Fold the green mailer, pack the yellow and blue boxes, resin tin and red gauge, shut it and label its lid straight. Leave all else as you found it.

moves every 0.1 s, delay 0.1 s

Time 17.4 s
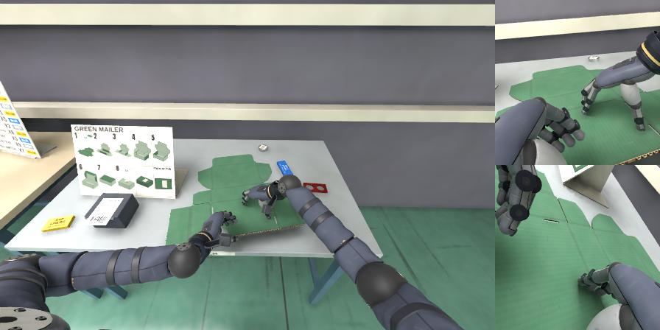C540 R509654364498600503419497559096t515487623i521606624m504607625r487607622l472604602e569609282 L489641336554580527517521404043t514485624i521428626m504427625r487427622l473424609e388595290 E513541

Rm501491502 L497497513t503493499e504465532
L496498514501500500500e505469527
Rt501509503m501490502 L497500514501500500500t502490500e506473522
L497500514501500501500t501490500e507477518
Rm500490502 L497500514502500501500t500489500e506482514
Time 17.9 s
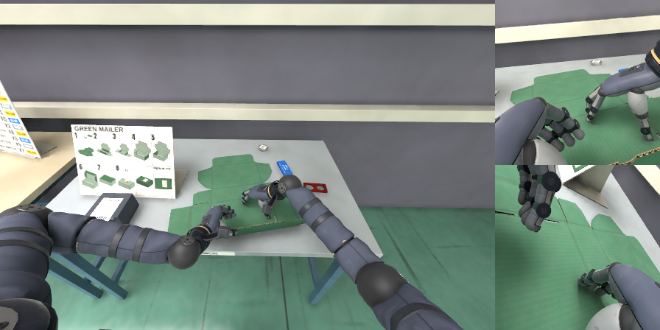C540 R509654364498600503420497559096t515488623i521606624m504607625r487607622l472604602e569609282 L487640341553579529517523404043t517485624i521427626m504427625r487426622l473424609e391580304 E513541

L498501513e504490509
L498501513t498491499e503494505
Rt502509503 L498502512e502495504
L499502511501499501500e502497503
R503512499 L499502511t498493500e502499502
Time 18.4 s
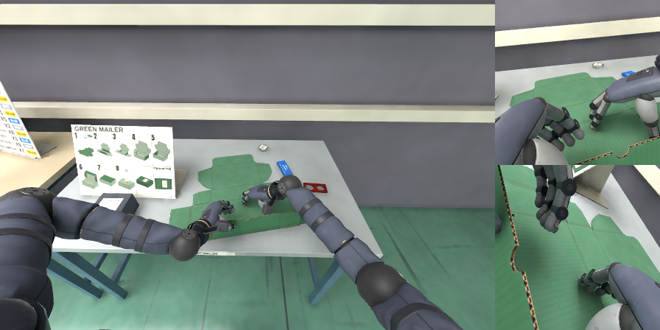C540 R508654364497600503420496559096t515487623i521606624m504606625r487607622l472604602e569609282 L486640346553579530517525405038t517480624i521427626m504427625r487426622l473424609e392576307 E513541

L499502510501500500500t498494500
L499502508501500500500t498494500
L498502507t498495499
Lt498495499
Lt498496499
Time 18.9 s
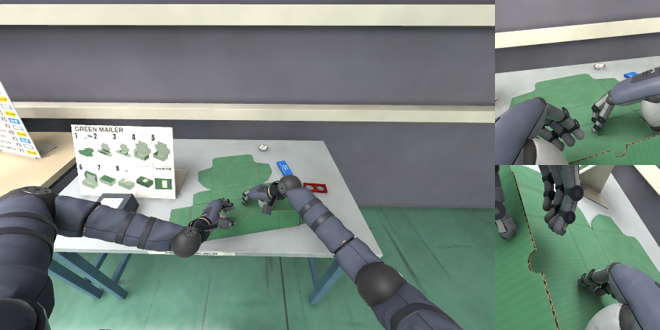C540 R508654364497600503419496559096t515488623i521606624m504606625r487607622l472604602e569609282 L486641348553579531517526405037t516479625i521427626m504427625r487426622l473424609e392576307 E513541

hold
Lt497496499
hold
Lt497496499
hold
Lt497497499
L500501500
L501502494500500500500
L502503490499500500500
L503503489t497498500
